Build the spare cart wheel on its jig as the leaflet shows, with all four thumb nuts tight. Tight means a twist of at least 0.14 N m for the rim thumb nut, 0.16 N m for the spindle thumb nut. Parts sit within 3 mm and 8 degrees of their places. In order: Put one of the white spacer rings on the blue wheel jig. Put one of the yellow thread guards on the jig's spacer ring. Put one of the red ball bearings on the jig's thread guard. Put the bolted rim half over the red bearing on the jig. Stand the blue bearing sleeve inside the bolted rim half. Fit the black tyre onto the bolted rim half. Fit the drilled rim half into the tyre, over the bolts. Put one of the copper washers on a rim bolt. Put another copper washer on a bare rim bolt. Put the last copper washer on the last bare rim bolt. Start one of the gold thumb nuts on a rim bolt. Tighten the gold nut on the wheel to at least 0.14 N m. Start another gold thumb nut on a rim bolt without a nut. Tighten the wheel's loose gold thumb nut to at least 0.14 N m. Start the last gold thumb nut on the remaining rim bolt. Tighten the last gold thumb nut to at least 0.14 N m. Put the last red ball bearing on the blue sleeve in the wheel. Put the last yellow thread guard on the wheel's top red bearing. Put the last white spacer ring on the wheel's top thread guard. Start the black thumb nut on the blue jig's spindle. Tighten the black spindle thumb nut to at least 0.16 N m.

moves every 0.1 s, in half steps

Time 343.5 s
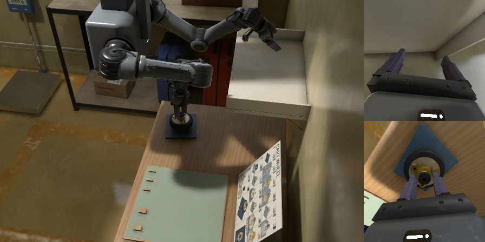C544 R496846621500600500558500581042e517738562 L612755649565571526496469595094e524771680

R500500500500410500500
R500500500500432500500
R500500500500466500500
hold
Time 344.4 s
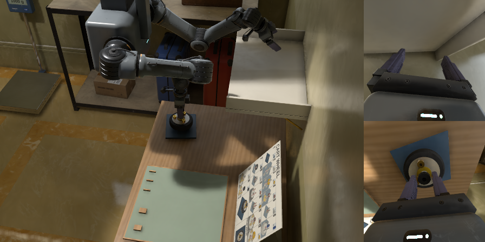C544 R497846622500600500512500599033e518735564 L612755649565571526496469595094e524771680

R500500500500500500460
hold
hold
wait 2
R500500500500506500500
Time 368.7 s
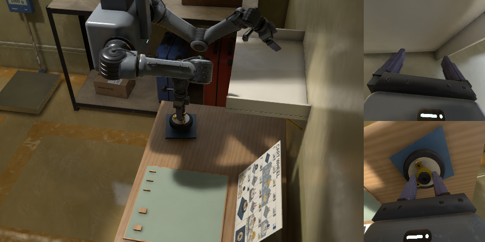C544 R497847621500600500522500598042e517735564 L612755649565571526496469595094e524771680

R500500500500464500500
R500500500500490500500
hold
hold
R500500500500502500460
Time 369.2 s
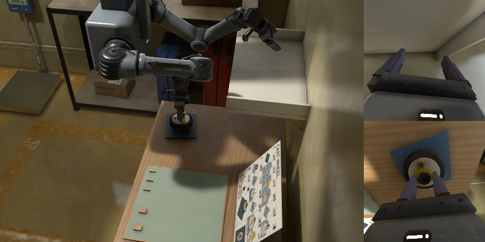C544 R496847621500600500512500599042e518734565 L612755649565571526496469595094e524771680

R500500500500500500460
R500500500500500500460
hold
hold
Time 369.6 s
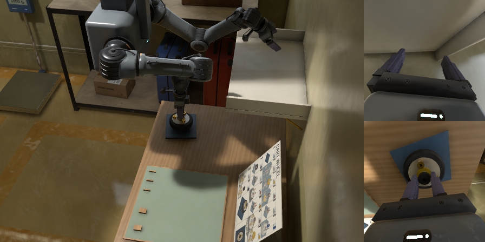C544 R496847621500600500512500599030e518734565 L612755649565571526496469595094e524771680

R500500500500500500490
R500500500500500500490
R500500500500500500490
R500500500500506500500
R500502500500522500500
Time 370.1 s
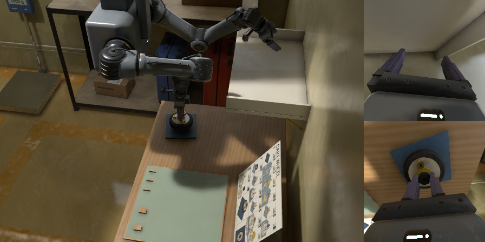C544 R496847621500600500514500599029e518734565 L612755649565571526496469595094e524771680

R500502500500544500500
R500502500500574500500
R500502500502598501500
R500502500502606501500
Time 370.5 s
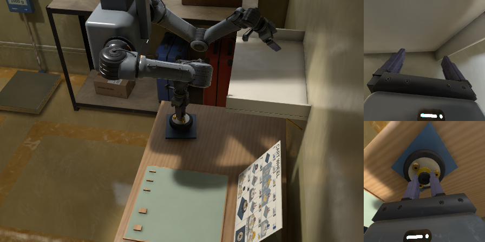C544 R496847621500600500562500579029e517739561 L612755649565571526496469595094e524771680

R500502500500606500500
R500502500500606500500
R500502500500606500500
R500502500500606500500
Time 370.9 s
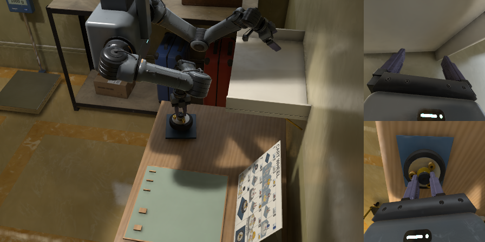C544 R496847622500600500598500520029e514747557 L612755649565571526496469595094e524771680

R500502500500606500500e492520489
R500502500500606500500e497506496
R500502500500606500500e501500498
R500502500500606500500e499504497
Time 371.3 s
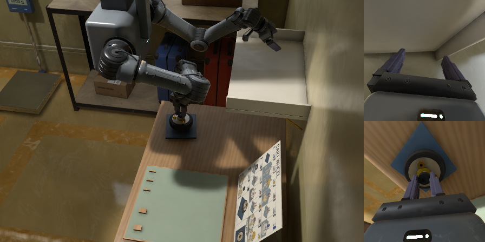C544 R497847621500600500576500434029e513750556 L612755649565571526496469595094e524771680

R500502500500606500500e501498503
R500502500500606500500e499502497
R500502500500606500500e500500500
R500502500501606498500e499504497
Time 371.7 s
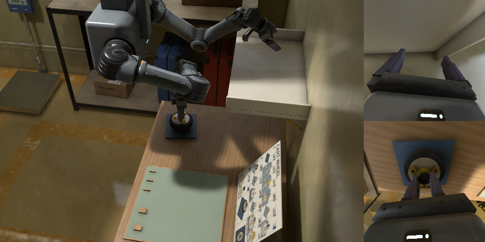C544 R497847621500600500504500400029e513750556 L612755649565571526496469595094e524771680

R500502500501606498500e501500498
R500502500502606501500e502494501
R500502500500606500500e500498500
R500500500500606500500e500500500
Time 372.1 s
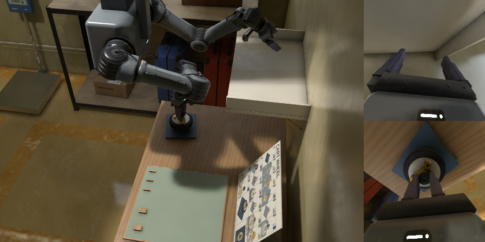C544 R497847621500600500431500428029e513750556 L612755649565571526496469595094e524771680

R500500500500606500500e499504497
R500500500500606500500e500502500
R500500500500606500500e498502499
R500500500500604500500e500500500
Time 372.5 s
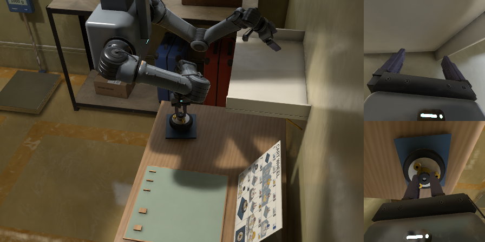C544 R496847621500600500400500501029e513750556 L612755649565571526496469595094e524771680

R500500500500606500500e500500500
R500500500500606500500e503494504
R500500500500602500500e500500500
R500500500500590500500
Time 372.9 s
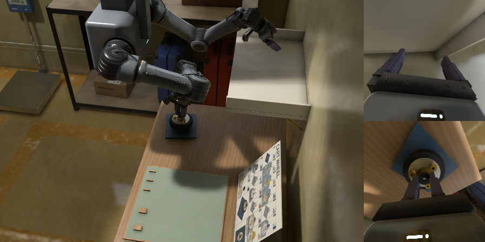C544 R496847621500600500431500572029e513750556 L612755649565571526496469595094e524771680

R500500500500570500500
R500500500500536500500
hold
R500500500500502500500
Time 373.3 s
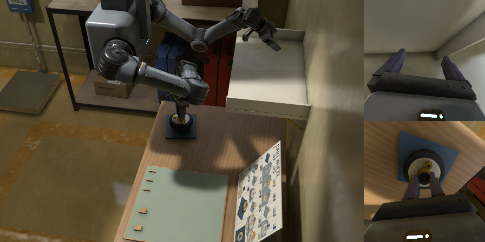C544 R496847621500600500457500590029e512753554 L612755649565571526496469595094e524771680

hold
R500500500500502500515
R500500500500502500513
hold
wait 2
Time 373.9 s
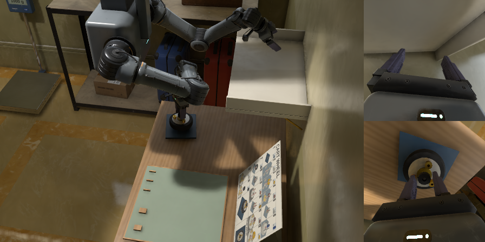C544 R496847621500600500457500590042e512753554 L612755649565571526496469595094e524771680

hold
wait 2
R500500500500482500500
R500500500500442500500e509478509
R502500501500408500500
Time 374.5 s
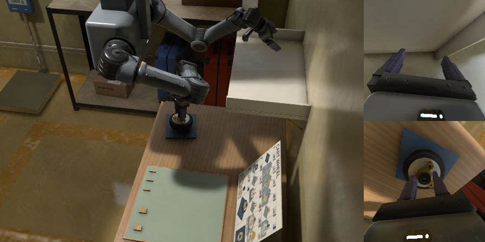C544 R496847621500600500440500580042e513751555 L612755649565571526496469595094e524771680

R502500501500396500500
R500500500500396500500e513464518
R500498500500396500500
R500498500500396500500
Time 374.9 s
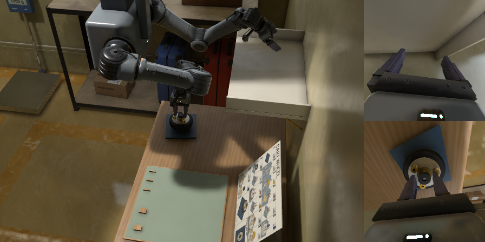C544 R497847622500600500401500513042e516743559 L612755649565571526496469595094e524771680

R500500500500396500500
R500500500500396500500e503484511
R500500500500396500500e501498498
R498500499500394500500e501498498
